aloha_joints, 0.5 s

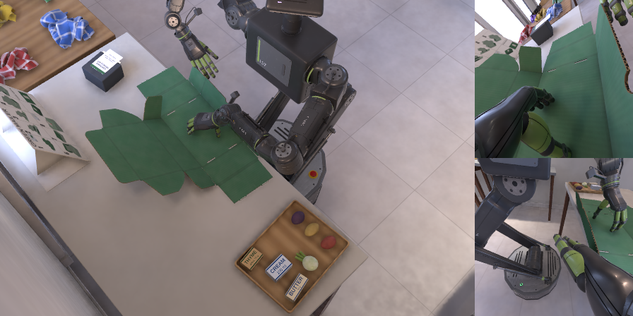R joints 19 117 -70 128 142 -50 -84, 107 -343 821, -46 11 -88, 35 93 -7, 30, tips 55 104 74, 27 145 95, 4 153 102, -18 145 97, -40 123 85. L joints 82 18 -105 113 48 -48 47, 353 -93 796, 2 -2 -100, -42 91 -2, 90, tips 15 6 124, 21 -98 125, 4 -99 125, -13 -99 121, -28 -98 106. Torso joints 349. Base. Camera 1056 772 2506, -36 -35 -87, -71 70 1
[1.424, 0.306, -1.831, 1.980, 0.830, -0.837, 0.820, 0.93, 0.015, 0.006, 0.124, 0.021, -0.098, 0.125, 0.004, -0.099, 0.125, -0.013, -0.099, 0.121, -0.028, -0.098, 0.106, 0.331, 2.038, -1.223, 2.233, 2.486, -0.871, -1.466, 0.31, 0.055, 0.104, 0.074, 0.027, 0.145, 0.095, 0.004, 0.153, 0.102, -0.018, 0.145, 0.097, -0.040, 0.123, 0.085, 0.349, 0.000, 0.000, 0.000]

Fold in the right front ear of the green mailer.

[1.384, 0.315, -1.845, 1.972, 0.778, -0.817, 0.832, 0.78, 0.020, -0.012, 0.126, 0.021, -0.098, 0.125, 0.004, -0.095, 0.126, -0.012, -0.099, 0.122, -0.028, -0.099, 0.106, 0.321, 1.882, -0.965, 2.028, 2.461, -1.117, -1.274, 0.32, 0.055, 0.104, 0.074, 0.027, 0.145, 0.095, 0.004, 0.153, 0.102, -0.018, 0.144, 0.098, -0.040, 0.123, 0.086, 0.349, 0.000, 0.000, 0.000]
